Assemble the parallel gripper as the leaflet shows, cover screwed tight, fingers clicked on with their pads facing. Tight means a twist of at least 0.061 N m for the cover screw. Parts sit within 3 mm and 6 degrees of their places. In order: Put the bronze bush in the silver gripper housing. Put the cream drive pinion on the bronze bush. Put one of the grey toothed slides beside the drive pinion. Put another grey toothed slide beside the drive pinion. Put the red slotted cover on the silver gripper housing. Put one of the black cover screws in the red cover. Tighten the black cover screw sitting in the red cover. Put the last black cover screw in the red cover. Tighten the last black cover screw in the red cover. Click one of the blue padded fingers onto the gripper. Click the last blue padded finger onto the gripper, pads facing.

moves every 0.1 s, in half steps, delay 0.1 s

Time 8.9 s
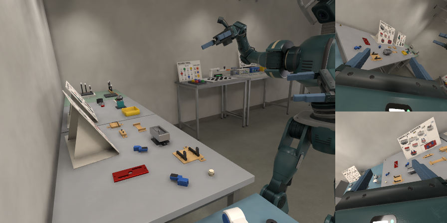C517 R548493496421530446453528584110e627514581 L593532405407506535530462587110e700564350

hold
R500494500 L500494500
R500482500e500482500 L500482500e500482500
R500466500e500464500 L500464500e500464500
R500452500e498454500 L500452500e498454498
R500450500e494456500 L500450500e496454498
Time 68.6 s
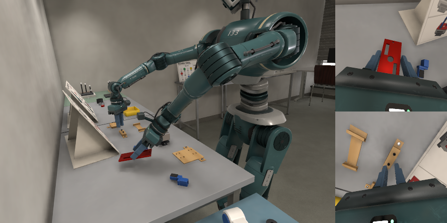C517 R425595509500600500462500408020e485511544 L458590428429571505509502600055e529505374

L526468587506566496500
L526468587506566500500
L526466587508566502500
L526466585510566506500
L528466583510562510500
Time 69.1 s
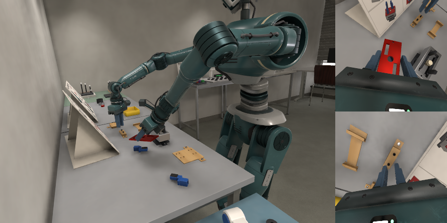C517 R425595509500600500462500408020e485511544 L465582451446570547564498577055e526495377

L525470573511556512500
L521476561513546511500
L514496539508530508500
L507512520504514504500
L502510508502504502500
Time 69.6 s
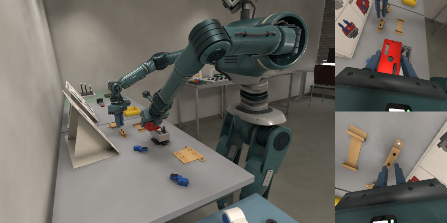C517 R425595509500600500462500408020e485511544 L470577466464562570589500545055e524497380

hold
hold
hold
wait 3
L506502510
L515502519
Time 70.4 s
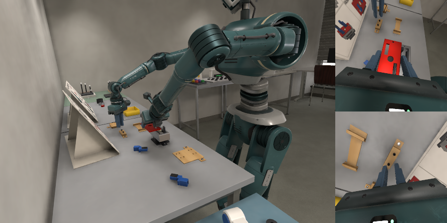C517 R425595509500600500462500408020e485511544 L470578467464561571589500545055e524498380

L523502529
L525500531
L525502533
L525502533
L523502529
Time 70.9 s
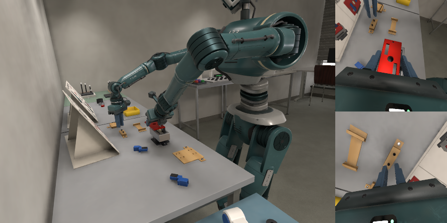C517 R425595509500600500462500408020e485511544 L476579475464561571589500545055e523501382

L519502521500502500500
L511504512
L502508504
L500510502
L500510500
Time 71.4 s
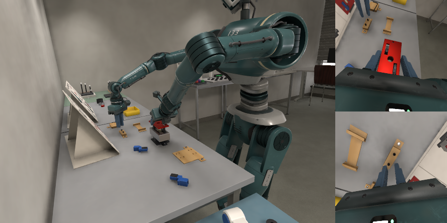C517 R425595509500600500462500408020e485511544 L479580479465561571590500544055e522503384

L500510500
L500508500
L500504500
hold
hold
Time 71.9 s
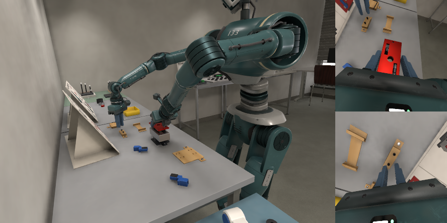C517 R425595509500600500462500408020e485511544 L479582479465561571590500544055e522504384

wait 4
L502508500498500500500
L502516500
L502518500
L502512500
L502508500
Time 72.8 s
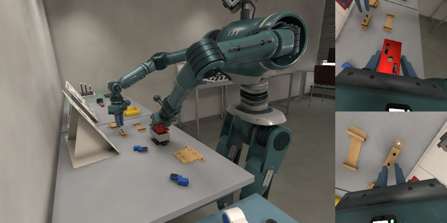C517 R425595509500600500462500408020e485511544 L479585479465562571590500544055e522507384

L500508498
hold
hold
hold
L500504500
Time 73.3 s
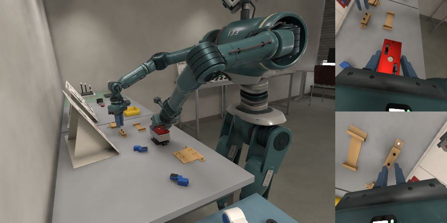C517 R425595509500600500462500408020e485511544 L479586479465562571590501544055e522508384

L500510500
hold
hold
hold
L500504500
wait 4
L500504500500500498511
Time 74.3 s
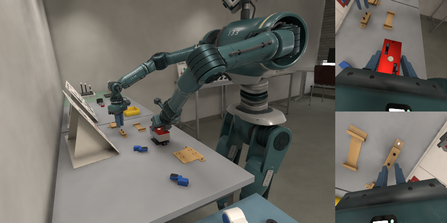C517 R426595509500600500462500408020e485511544 L479588479465562571590501544055e523509384

L500502500
hold
L500498502
hold
hold
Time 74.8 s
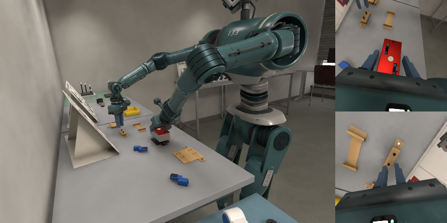C517 R425595509500600500462500408020e485511544 L479588479465562571590500544066e522509385

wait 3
Le504506494
Le506512492
Le508514490
Le508516492
Le510518490
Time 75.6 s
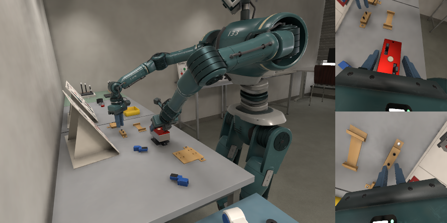C517 R425595509500600500462500408020e485511544 L479588479465562570590500544066e524512383

Le511522487
Le512524489
Le514528489
R500498502500498500497 L500494500e515526487
R500496500500488500500 L502478500e507502488
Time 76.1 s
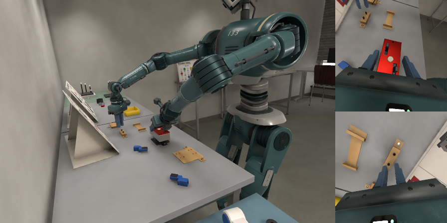C517 R425595509500600500462500408019e486511544 L479588479465562570590500544066e527518380

R500492500500476500500 L500460500500498498500
R500492500500468500500 L500450494500494492500
R500494502500468500500 L501452486501490480500
R502502502500478500500 L505474474502480464500
R502508500500488500500 L504498464502470450500e492440502
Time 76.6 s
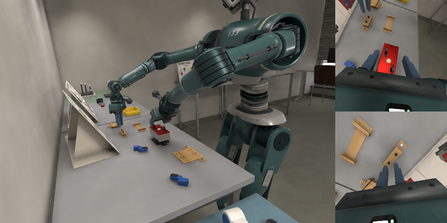C517 R425593509500600500484500401017e486511545 L480577477468565569587491549066e525504379

R500510500 L508512458501462440500e507484486
L510514450499456432500
L512514447497450430500
L512514447493446430500
L510514448489444432500e500480498
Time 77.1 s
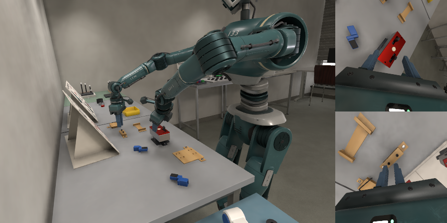C517 R426595509500600500487500401017e486511544 L482580464484578560544451575066e527502375

Re498494496 L510514446485444437500
R500500500 L510514446481442439500
L512512445479440441500
L512514445475440443500
L510512446472438447500
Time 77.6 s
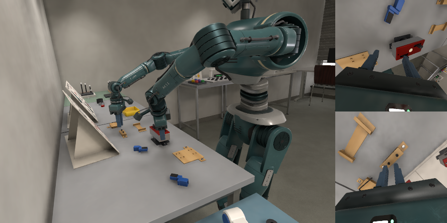C517 R426595509500600500487500401017e485511544 L485584450505589545470458586066e526497377

L510510446470436449500
L510510446466436453500e493498512
L509512444462436456500e494512508
L510512446460436458500e494514510
L510510446456436462500e493512512
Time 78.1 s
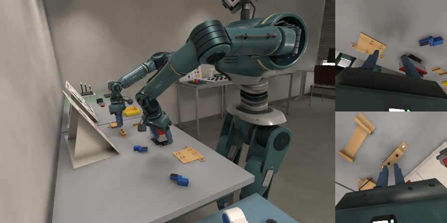C517 R425595509500600500487500401017e485510544 L488587436525593527418505556066e524497380

L512510445454436464500e495518512
L509508444451436468500e495518512
L509508444447436472500e493520514
L508508446445438476500e495522514
L510510446443438479500e493526516
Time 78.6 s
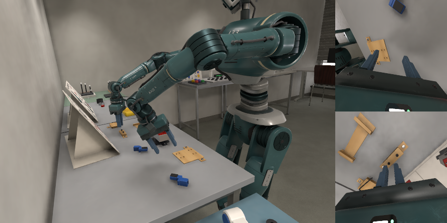C517 R426595509500600500487500401017e485511544 L491589420544589505412545484066e522502383

L508508444439440481500e493526520
L509508444437442485500e491522522
L508506446435444489500e491522524
L508506446434446493500e493528522
L506506450438452495500
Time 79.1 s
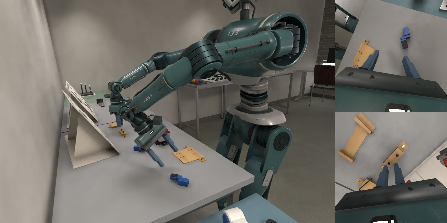C517 R426595509500600500487500401017e485511544 L493591406558580487440531426066e520509389

L506506456444460498500
L505508470458472500500
L503516484476484501500
L502516492490494500500
hold
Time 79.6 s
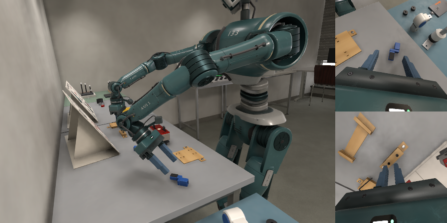C517 R426595509500600500487500401017e485511544 L495594398565572476464500407066e519514393

hold
hold
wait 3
R502508504
R504518506
R504522508
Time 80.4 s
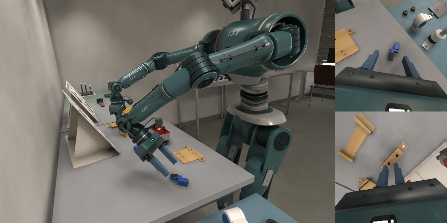C517 R426596509500600500487500401017e486512544 L495594398565572475464500407066e519514393

R502522506
R500520504
R500518502
hold
hold
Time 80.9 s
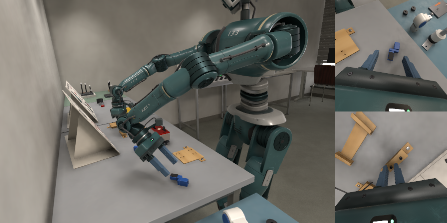C517 R426601510500600500487500401017e486514543 L495594398565572475464500407066e519514393

R500500502
hold
hold
hold
R500500500500500500483
hold
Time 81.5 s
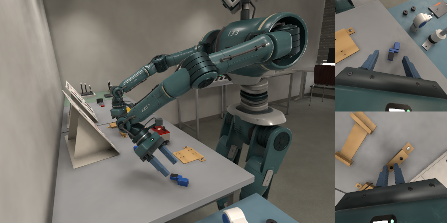C517 R426601511500600500487500401016e486514544 L495594398565572475464500407066e519514393

hold
hold
hold
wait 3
R500478500
R502458498
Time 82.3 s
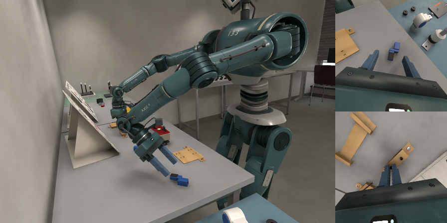C517 R426600511500600500487500401007e486513544 L495594398565572475464500407066e519514393

R510446496500492500500 L500500500
R526450489500482500500
R557460475500462500500
R588472462502442500500
R608478453502428500500
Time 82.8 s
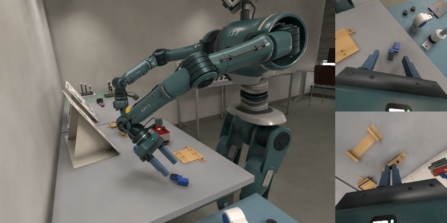C517 R438588506499600500513500401007e487504554 L495594398565572475464500407066e519514393

R614478449500422498500
R618480447500422498500
R616480449500422498500e502480508
R604482455500430500500e498480498
R586488462500442498500
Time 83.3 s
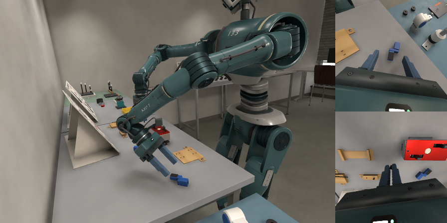C517 R467583493499600500573500431007e489498559 L495594398565572475464500407066e519514393

R557502473500462498500
R527516487500480498500
R510514496
R504506498500498500500
R500500500
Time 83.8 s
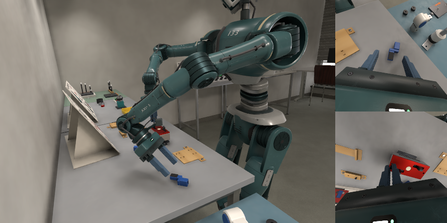C517 R475584490500600500584499446007e488499558 L495594398565572475464500407066e519514393

R500500500
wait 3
R502506500504500498500
R502512500506500498500
R502512500
R502510500
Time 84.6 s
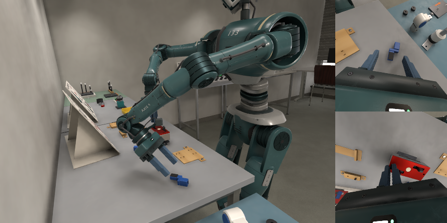C517 R475586490501600502584500446007e488500556 L495594398565572475464500407066e519514393

R502508500
R500508500
hold
hold
R500500500
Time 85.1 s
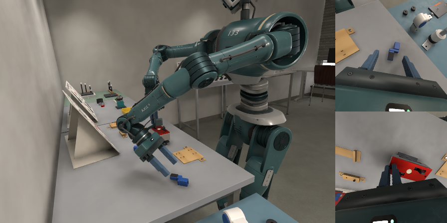C517 R476587490501600502584500446007e487500555 L495594398565572475464500407066e519514393

hold
hold
R500506502
R500510502
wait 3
R500504500502548500500
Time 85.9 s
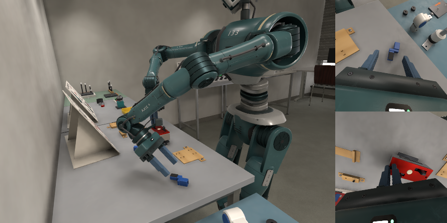C517 R476588490501600502584500446007e488501555 L495594398565572475464500407066e519514393

R500504500502596502500
R500502502502618502500
R500502502500620502500e500502500
R500502502502620502500
R500502502502620504500
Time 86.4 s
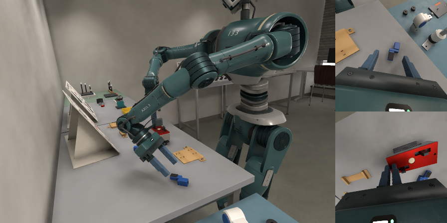C517 R476589490502600502513502401007e488502556 L495595398565572475464500407066e519514393

R498502502502620504500
R498502502502620502500
R500502502502620502500
R500502502502620504500
R500502502502618504500e502506502
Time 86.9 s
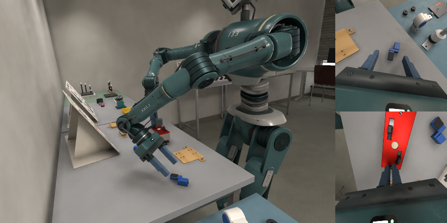C517 R476589490502600502419503442007e488505557 L495594398565572475464500407066e519514393

R500502502502618502500
R500502504502620502500
R500502504502620502500
R500502504502620502500e502506504
R500502504502620504500
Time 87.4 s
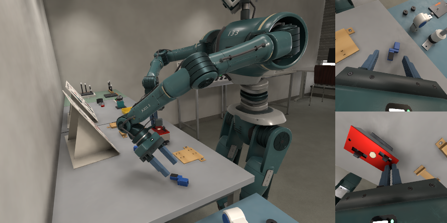C517 R475589490502600502410501544007e489507558 L495595398565572475464500407066e519514393

R502502504504620504500
R502502502504618502500
R502502502502618502500
R502502502502620502500e502508502
R502502502502620502500
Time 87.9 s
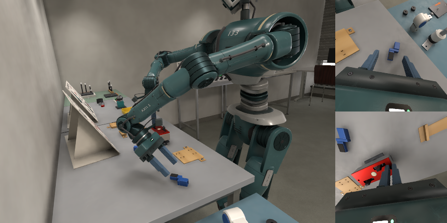C517 R475589490501600502497498600007e490510558 L495594398565572475464500407066e519514393

R502502502502620502500
R502502502502618502500
R502502502502618502500e502508502
R502502502502618502500
R500502502502612502500
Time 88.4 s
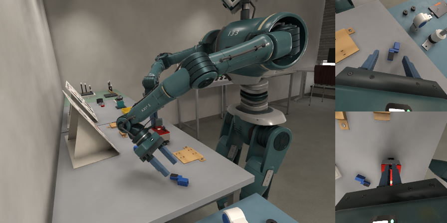C517 R476589490501600503587498550007e490513559 L495594398565572475464500407066e519514393

R500502502500572500500
R500502502500528500500
hold
hold
R500502502500500500510
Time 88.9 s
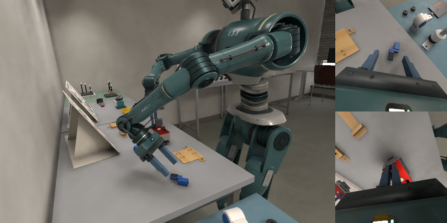C517 R476589490501600502600498509006e491514559 L495594398565572475464500407066e519514393

R500502502500500500508
hold
R500500498
R500498498500492500500
R500498498500452498500
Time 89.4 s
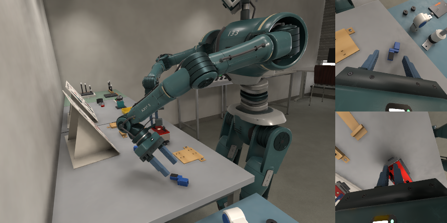C517 R476589490502600502600498510014e491514560 L495594398565572475464500407066e519514393

R500500500500408498500e496488496
R500500500500386498500
R500500500498382498500
R500500498498380496500e496486496
R500500500498380496500
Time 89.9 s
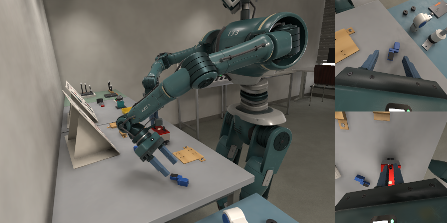C517 R476589490502600503557497582014e490511559 L495594398565572475464500407066e519514393

R500498500498380498500
R500500500498382498500
R500500500498382498500e496488494
R500500500498380498500
R500500500500380498500
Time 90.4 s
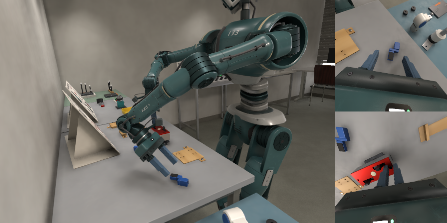C517 R476589490501600503454498589014e489508558 L495595398565572475464500407066e519514393

R500500500500382498500
R500500500498382496500e498488498
R500500500498380496500
R500500500498380498500
R500500500500380498500
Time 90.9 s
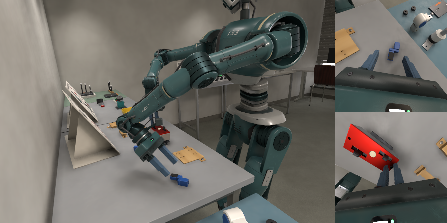C517 R476589490502600503400502501014e489506557 L495594398565572475464500407066e519514393

R498500500500382496500e496488492
R500500498498382496500
R500500500498380496500
R500500500498380498500
R500500500498382498500
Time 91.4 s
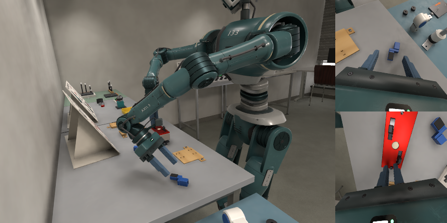C517 R476589490502600503452503412014e488504556 L495594398565572475464500407066e519514393

R500500500500382498500e498490496
R500500500500380498500
R500500500500380496500
R500500500498380496500
R500500500498388498500e498490496
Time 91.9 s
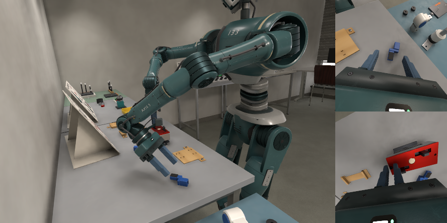C517 R476589490502600503554501416014e488502555 L495594398565572475464500407066e519514394

R500500500500430498500
R500498500500472500500
R500498500500496500500
hold
R500502500500500500486
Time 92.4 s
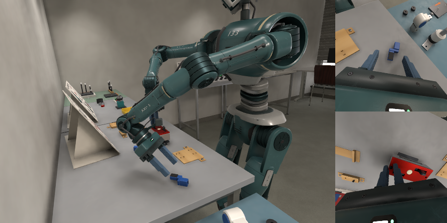C517 R476589490501600503584500446014e487501555 L495594398565572475464500407066e519514393

R500502500500500500500
hold
R500500500
R500500500500508500500
R500500500500548500500
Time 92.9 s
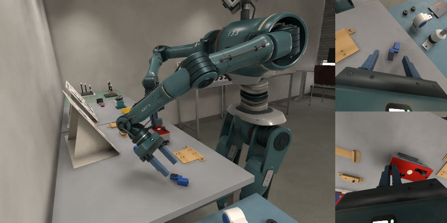C517 R476589490502600503584500446007e487501555 L495594398565572475464500407066e519514393

R500500500502592502500
R500500500502614502500
R500500500502618504500e500502500
R500500500502620504500
R500500500502620504500
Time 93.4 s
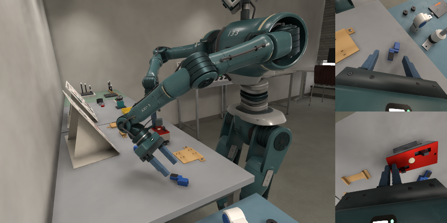C517 R476589490501600503513503401007e488502555 L495594398565572475464500407066e519514393

R500500500500620502500
R500500500500620502500
R500500500502618504500e500504500
R500500502502618504500
R500500502502620504500
